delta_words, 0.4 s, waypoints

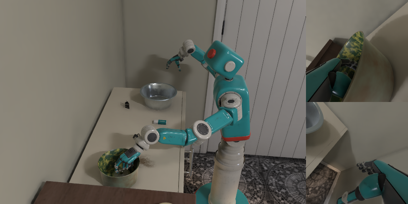R 122 704 1529, 0 100 0, -90 0 44, 63, tips 10 -8 81, 14 69 82, 3 70 83, -8 70 80, -19 69 68. L -104 778 804, -18 98 -11, 83 21 52, 47, tips 10 -4 82, 16 -60 83, 4 -60 83, -7 -27 42, -14 -26 37. Camera 812, 0 52 86, 100 -1 0

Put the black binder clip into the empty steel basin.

R right 0 L up 4 close 2t500500500i500503500m500502500r500500500l501500502
